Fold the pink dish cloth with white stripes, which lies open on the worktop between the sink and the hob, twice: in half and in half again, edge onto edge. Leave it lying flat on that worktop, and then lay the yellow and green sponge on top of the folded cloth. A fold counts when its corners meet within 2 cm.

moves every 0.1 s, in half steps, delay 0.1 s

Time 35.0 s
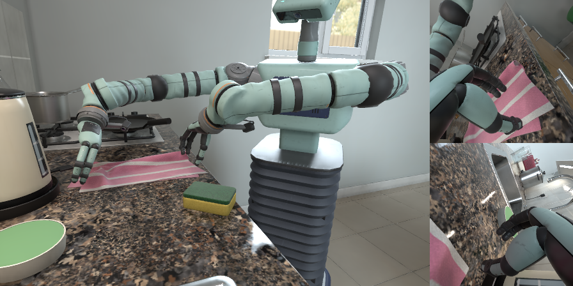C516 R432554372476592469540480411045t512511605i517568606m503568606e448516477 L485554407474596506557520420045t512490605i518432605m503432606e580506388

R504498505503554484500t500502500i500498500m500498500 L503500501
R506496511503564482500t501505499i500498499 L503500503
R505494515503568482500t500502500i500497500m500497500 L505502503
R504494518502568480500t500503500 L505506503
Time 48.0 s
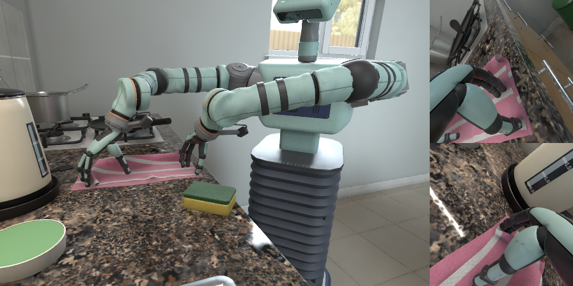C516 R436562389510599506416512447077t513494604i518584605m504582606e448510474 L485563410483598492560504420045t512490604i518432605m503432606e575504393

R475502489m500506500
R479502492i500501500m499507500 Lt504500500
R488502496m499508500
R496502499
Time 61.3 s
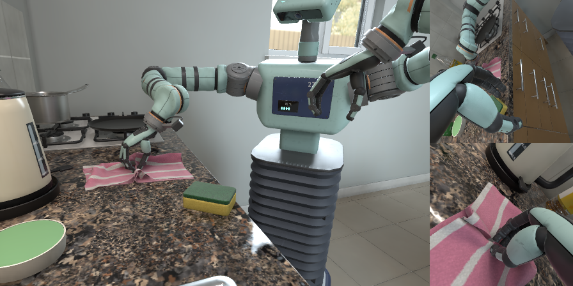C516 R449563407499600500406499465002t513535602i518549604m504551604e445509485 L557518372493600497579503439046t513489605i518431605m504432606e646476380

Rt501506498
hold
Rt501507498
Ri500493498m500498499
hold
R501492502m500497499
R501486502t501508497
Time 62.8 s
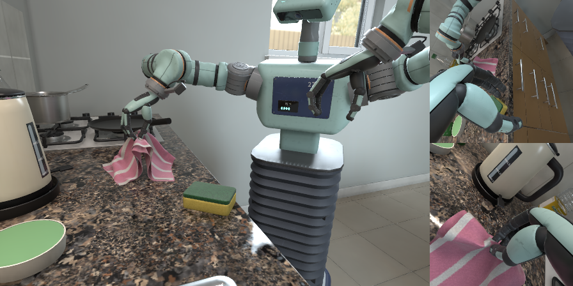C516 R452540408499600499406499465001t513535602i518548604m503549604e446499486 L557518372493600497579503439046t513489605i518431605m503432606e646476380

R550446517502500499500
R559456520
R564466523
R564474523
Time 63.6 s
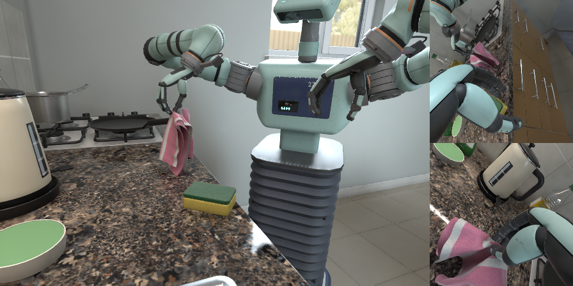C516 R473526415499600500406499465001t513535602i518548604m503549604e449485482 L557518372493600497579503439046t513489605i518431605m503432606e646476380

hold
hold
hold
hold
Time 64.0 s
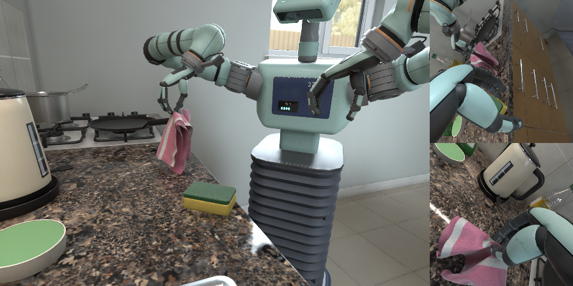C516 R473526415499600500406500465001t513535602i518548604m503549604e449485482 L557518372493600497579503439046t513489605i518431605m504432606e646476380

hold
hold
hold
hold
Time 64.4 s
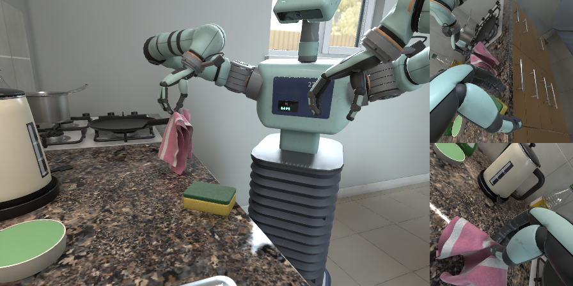C516 R473526415499600500406500465001t513535602i518548604m503549604e449485482 L557518372493600497579503439046t513489605i518431605m504432606e646476380

hold
hold
hold
hold
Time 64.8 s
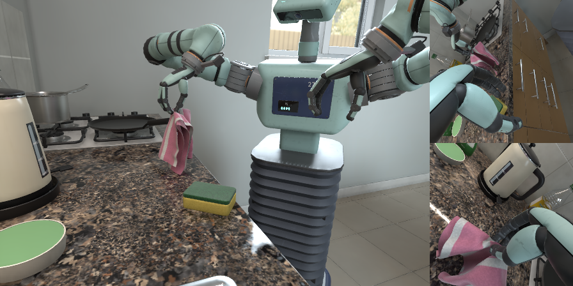C516 R473526415499600500406500465001t513535602i518548604m503549604e449485482 L557518372493600497579503439046t513489605i518431605m504432606e646476380

hold
hold
hold
hold
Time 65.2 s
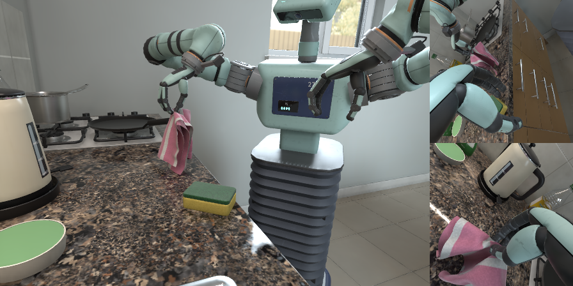C516 R473526415499600500406500465001t513535602i518548604m503549604e449485482 L557518372493600497579503439046t513489605i518431605m504432606e646476380

hold
hold
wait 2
R486506496
R467518488
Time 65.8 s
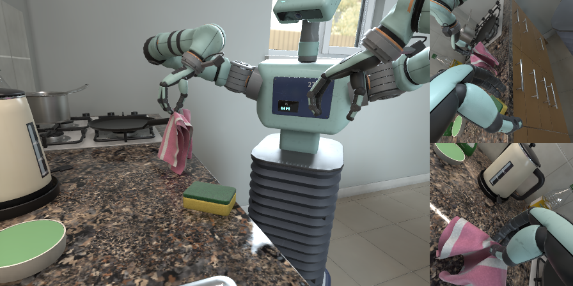C516 R473526415499600500406500465001t513535602i518548604m503549604e449485482 L557518372493600497579503439046t513489605i518431605m504432606e646476380

R451534485
R441546482
R441556482
R446560482
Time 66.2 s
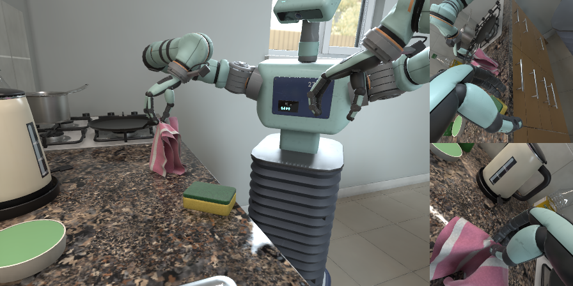C516 R463533411500600501406500465001t513535602i518548604m503549604e447492484 L557518372493600497579503439046t513489605i518431605m504432606e646476380

R448560483
R448560483498500501500
R448560483
R448558482
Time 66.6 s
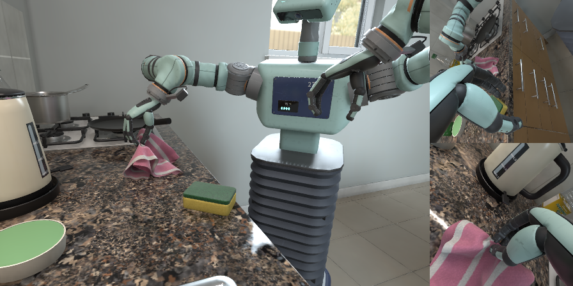C516 R451547407500600501406500465001t513535602i518548604m503549604e446501485 L557518372493600497579503439046t513489605i518431605m503432606e646476380

R448548482
R451534485
R460520488
R473508490
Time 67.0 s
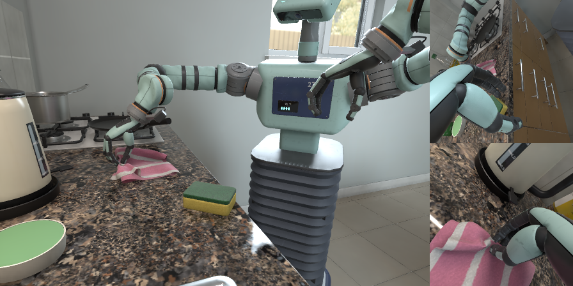C516 R439558403500600501406500465001t513535602i518548604m503549604e446507484 L557518372493600497579503439046t513489605i518431605m504432606e646476380

R486500496
hold
hold
hold
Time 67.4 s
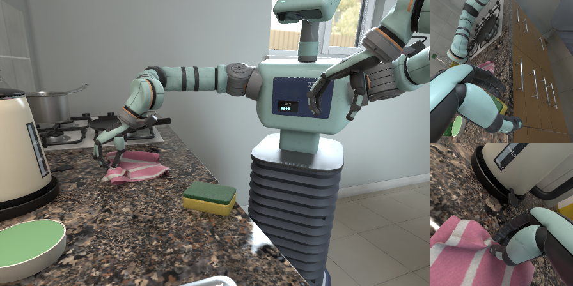C516 R435560401500600500406500465001t513535602i518548604m503549604e446509484 L557518372493600497579503439046t513489605i518431605m504432606e646476380

hold
hold
R503496501
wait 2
R504484501
R505468503
R508450504
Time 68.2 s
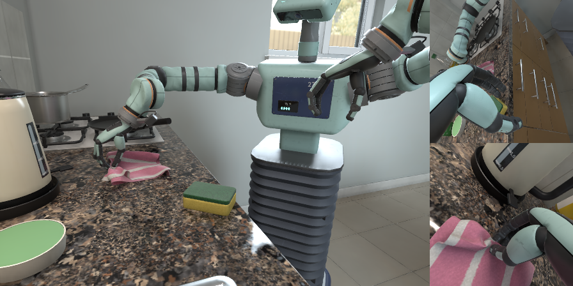C516 R435559401500600500406500465001t513535602i518548604m503549604e446508484 L557518372493600497579503439046t513489605i518431605m504432606e646476380

R509432503
R511418503499500498500
R513408502500502494500
R520406504500502487500
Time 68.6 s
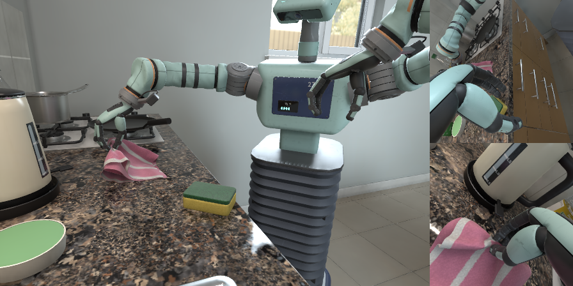C516 R437545401500600500406500465001t513535602i518548604m503549604e446502484 L557518372493600497579503439046t513489605i518431605m503432606e646476380

R528410508498502482500
R546424512498504480500
R567442518498504480500
R580464520498504480500
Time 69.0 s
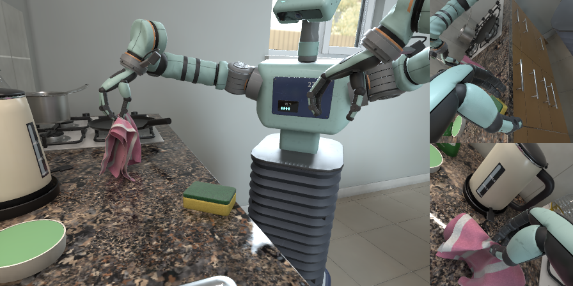C516 R444527403512599498406511467001t513535602i518548604m503549604e447494484 L557518372493600497579503439046t513489605i518431605m504432606e646476380

R589482521497504478500
R592492522497504478500
R590496523497504478500
R585498520499504477500t501509497
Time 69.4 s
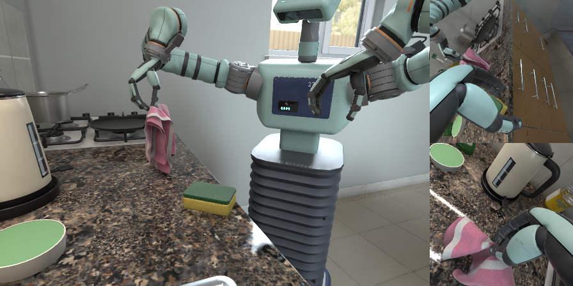C516 R463522407527596495408524470001t513535602i518548604m503549604e448489486 L557518372493600497579503439046t513489605i518431605m503432606e646476380

R576498519499504477500
R560498516498504480500
R542498511498502480500
R523498507499502485500m500497499
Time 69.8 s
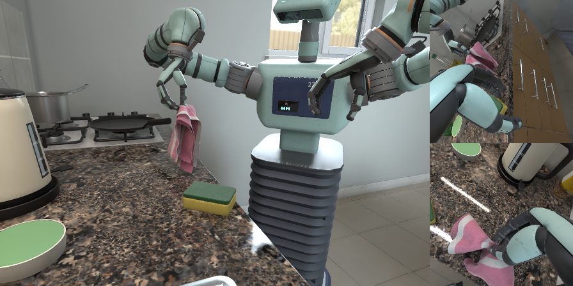C516 R479522411541591492412537472001t513535603i518548604m503549604e448487487 L557518372493600497579503439046t513489605i518431605m504432606e646476380

hold
hold
hold
hold
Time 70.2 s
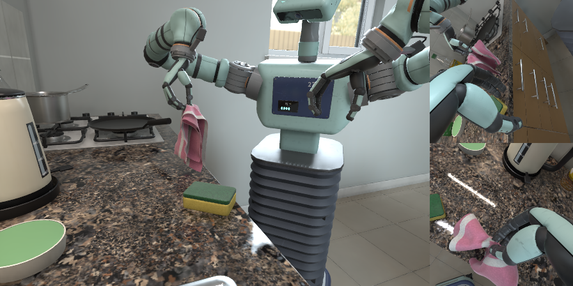C516 R482522412547588491414543473001t513535603i518548604m503549604e448487488 L557518372493600497579503439046t513489605i518431605m504432606e646476380

hold
hold
hold
hold
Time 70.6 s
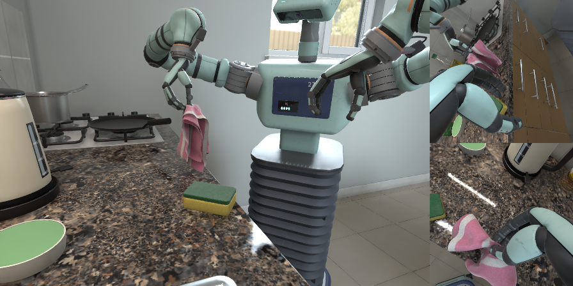C516 R482522412547588491414543473001t513535603i518548604m503549604e448487488 L557518372493600497579503439046t513489605i518431605m503432606e646476380

hold
hold
hold
hold
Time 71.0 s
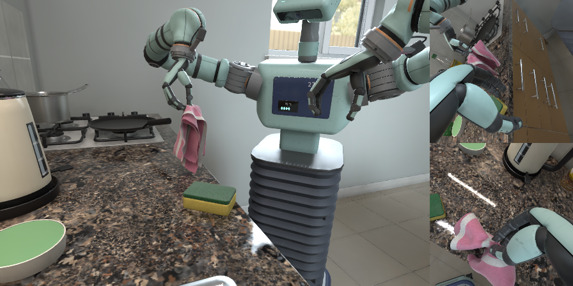C516 R482522412547588491414543473001t513535603i518548604m503549604e448487488 L557518372493600497579503439046t513489605i518431605m503432606e646476380

hold
hold
hold
hold
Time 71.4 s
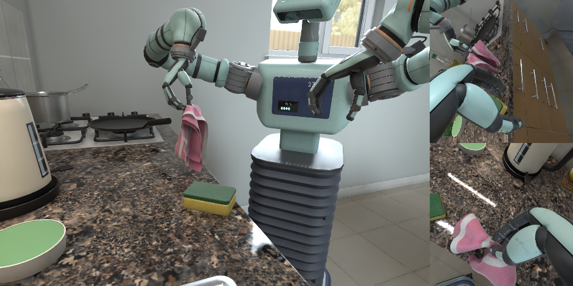C516 R482522412547588491414543473001t513535603i518548604m503549604e448487488 L557518372493600497579503439046t513489605i518431605m504432606e646476380

hold
hold
hold
hold
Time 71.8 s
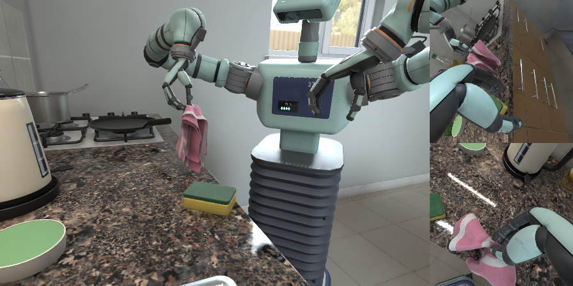C516 R482522412547588491414543473001t513535603i518548604m503549604e448487488 L557518372493600497579503439046t513489605i518431605m504432606e646476380

hold
hold
hold
hold
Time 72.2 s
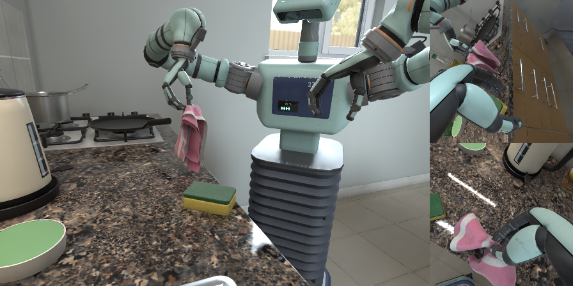C516 R482522412547588491414543473001t513535603i518548604m503549604e448487488 L557518372493600497579503439046t513489605i518431605m504432606e646476380

hold
hold
hold
hold
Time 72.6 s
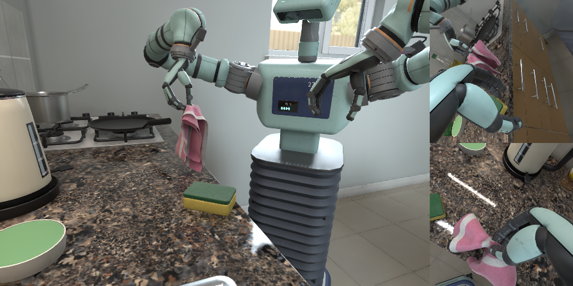C516 R482522412547588491414543473001t513535603i518548604m503549604e448487488 L557518372493600497579503439046t513489605i518431605m504432606e646476380

hold
hold
hold
hold
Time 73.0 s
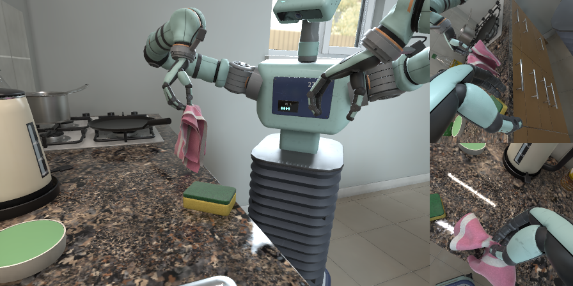C516 R482522412547588491414543473001t513535603i518548604m503549604e448487488 L557518372493600497579503439046t513489605i518431605m504432606e646476380

hold
hold
hold
hold
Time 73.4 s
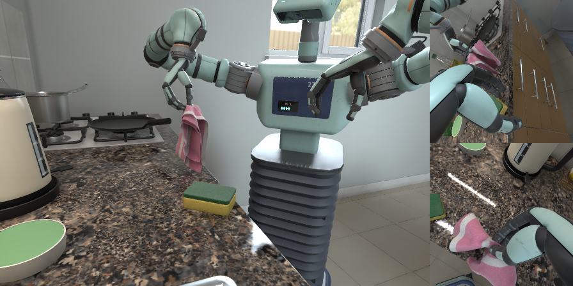C516 R482522412547588491414543473001t513535603i518548604m503549604e448487488 L557518372493600497579503439046t513489605i518431605m503432606e646476380

R466530492
R429564483503500501500
R410564481506500500500
R401548482508498499500
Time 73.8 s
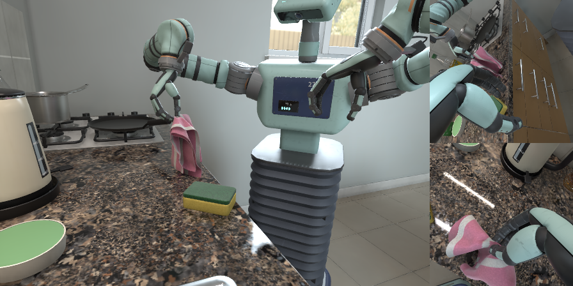C516 R472531409547588493414544473001t513535603i518548604m503549604e447491489 L557518372493600497579504439046t513489605i518431605m503432606e646476380

R406542483510500499500
R415542484513500500500e499534471
R423546483513500502500e501538464
R430552485513500500500
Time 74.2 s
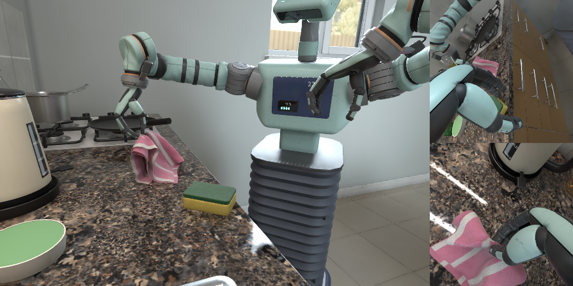C516 R452541405549587502415548477001t513535603i518548604m503549604e446498486 L557518372493600496579503439046t513489605i518431605m504432606e646476380

R437558487513500500500
R446560490511500501500
R458554493507500502500
R468544494
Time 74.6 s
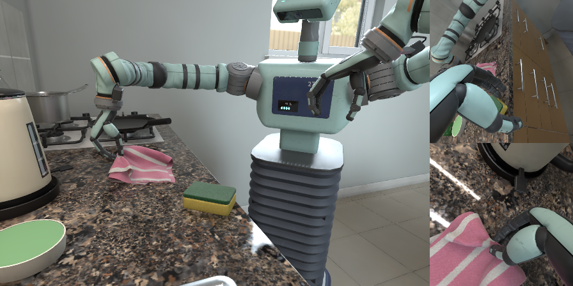C516 R438554402550586510416551481001t513535603i518548604m503549604e447505478 L557518372493600497579503439046t513489605i518431605m504432606e646476380

R480532496 L503496503
R487520498501502502500
R494508500
R501500502
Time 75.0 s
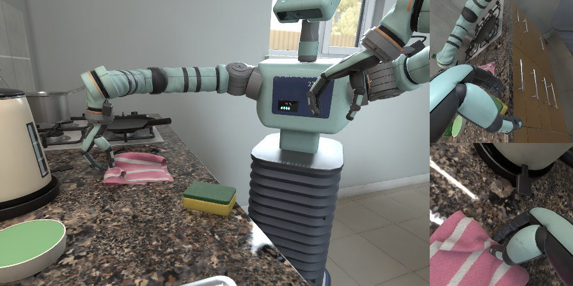C516 R434561401549586511416551482001t513535603i518548604m503549604e448510475 L557518373493600497579503439046t513489605i518431605m503432606e646476380

hold
hold
L484504509498488501500t500503500i500498500m500497500
L464510518498476501500
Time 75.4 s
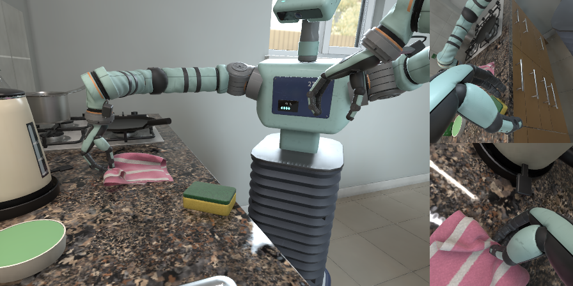C516 R434561401549586511415550482001t513535603i518548604m503549604e448510475 L556518373493600496580503440046t513489605i518431605m504432606e646476380

L446516526498470501500t500508500i500493500m500492500
L439520531498472501500t500512500i500488500m500488500
L459512522498484501500t500511500e468516487
Le489550478
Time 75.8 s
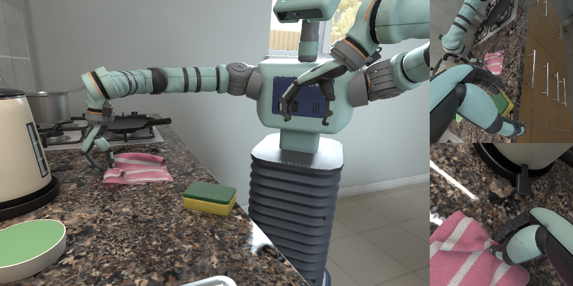C516 R433561401549586511415550482001t513535603i518548604m503549604e448510475 L545522378495600494590502456065t513499605i518422605m503422606e640474380

Le500568475
Le497576478
Lm500499500e489572480
Le484572484
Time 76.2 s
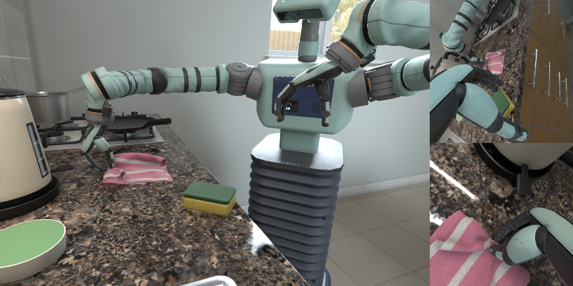C516 R434561401549587511415550482001t513535603i518548604m503549604e448510475 L544522378494600493590502457073t513504605i518418605m503418606e639487375

L501500504e479578486
L492502507500496500500t500504500i500496500m500496500e472570490
L453516522500486500500t500507499i500493499m500493500e443548494
L414528539497476499500e415524497
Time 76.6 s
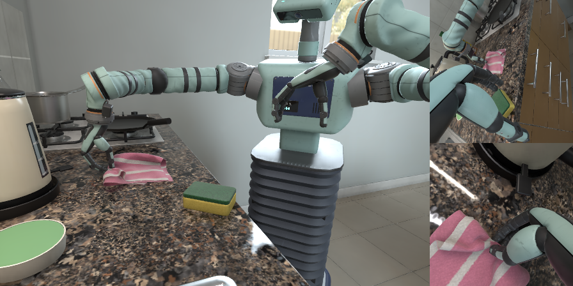C516 R434561401549587511415550482001t513535603i518548604m503549604e448510475 L542524379494600493592502460078t513506604i518415605m503416606e635502372

L396534549496472499500e404510502
L392536548496470501500
L394536541496470501500
L394540531496470501500
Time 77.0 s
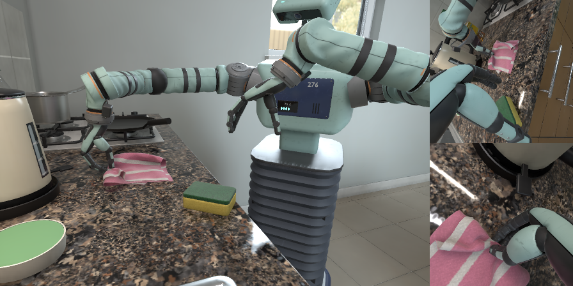C516 R433561401549586511415550482001t513535603i518548604m503549604e448510475 L519532388498600491598500480081t513510603i518411604m503411606e615506373

L394544516496470501500
L392546506497472503500e396542549
L392548498495472504500e395562564
L395550495494474502500e399548576
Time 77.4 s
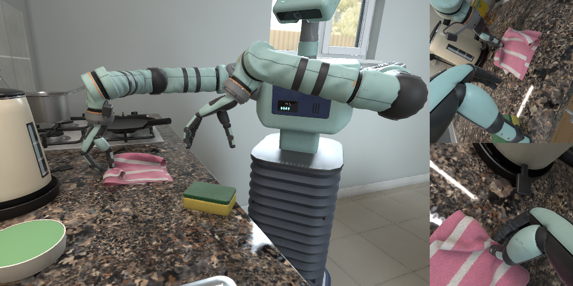C516 R433561401549587511415550482001t513535603i518548604m503549604e448510475 L495542390500599490600500502081t513511603i518411604m503411606e592510381

L408550495496484501500
L423548496
L446548497e445502558
L465544495e462494544
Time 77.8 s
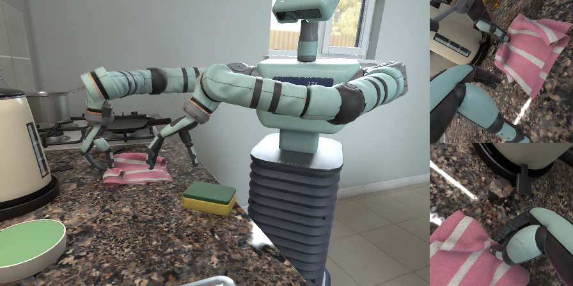C516 R433561401549586511415550482001t513535603i518548604m503549604e448510475 L475554389502599490599499512081t513511603i518411604m503411606e572517397

L481532494e475496532
L492518496
L500506500
hold
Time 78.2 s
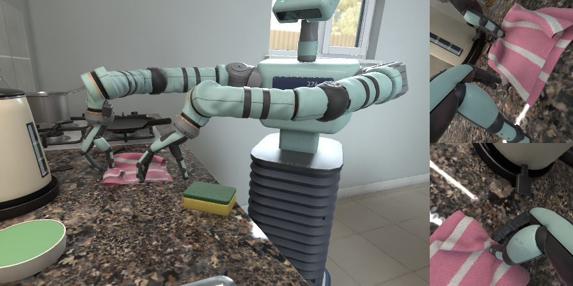C516 R433561401549586511415550482001t513535603i518548604m503549604e448510475 L471561388502599489599500512081t513511603i518411604m503411606e567516403

R503496501
hold
L504496501
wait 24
L504504501
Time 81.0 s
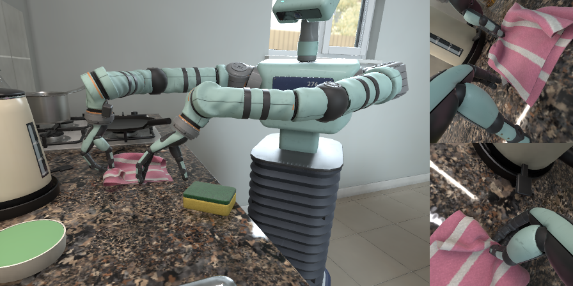C516 R433561401549586511415550482001t513535603i518548604m503549604e448510475 L471561388501599488599500512081t513511603i518411604m503411606e567517403

L504510501
L505510503e496500506
L505506503e497496503
L508502504e501496497
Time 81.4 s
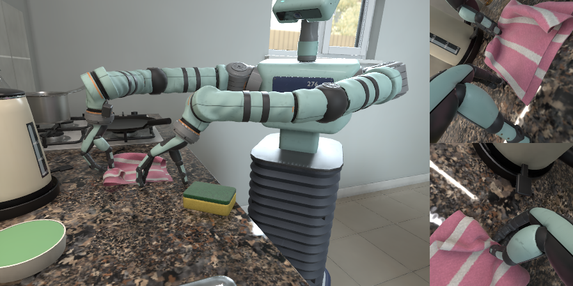C516 R433561401549586511415550482001t513535603i518548604m503549604e448510475 L471564388501599488599500512081t513511603i518411604m503411606e567517404

L515502506
L520502508e515516487
L526500508m501502500e518532485
L531498511e522536484
